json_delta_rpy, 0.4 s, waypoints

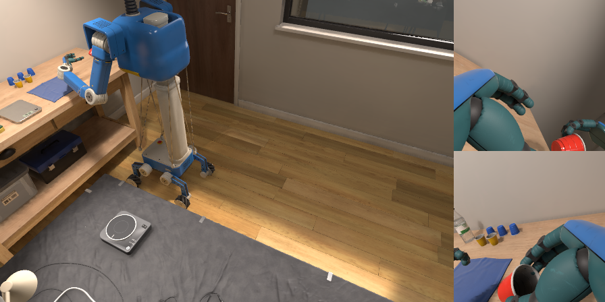R 573 -72 305, -1 87 -50, 100 1 1, 39, tips 15 17 124, 21 70 126, 4 73 126. L 561 79 312, -2 -100 -6, -100 2 0, 70, tips 15 -5 125, 21 -89 125, 4 -90 126. Base. Camera -1186 1266 1169, 33 -65 -68, -89 -45 0

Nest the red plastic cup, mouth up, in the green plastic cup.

{"right": {"position": {"x": 2.5, "y": -27.2, "z": -10.8}, "rotation": {"roll": -18.6, "pitch": -0.5, "yaw": 0.5}, "grip": 0.26, "thumb": {"thumb_x": 0.0, "thumb_y": 4.8, "thumb_z": -0.8}, "index": {"index_x": -0.2, "index_y": -1.8, "index_z": -0.6}, "middle": {"middle_x": 0.1, "middle_y": -2.3, "middle_z": -0.5}}, "left": {"position": {"x": -18.0, "y": 50.5, "z": 4.5}, "rotation": {"roll": 8.2, "pitch": -0.5, "yaw": -3.2}, "grip": 0.74, "thumb": {"thumb_x": 0.2, "thumb_y": 0.9, "thumb_z": -0.1}, "index": {"index_x": 0.0, "index_y": -0.2, "index_z": 0.0}, "middle": {"middle_x": 0.1, "middle_y": -0.2, "middle_z": 0.0}}, "base": {"forward": 1.0, "left": -0.3, "turn_left": 0.0}}
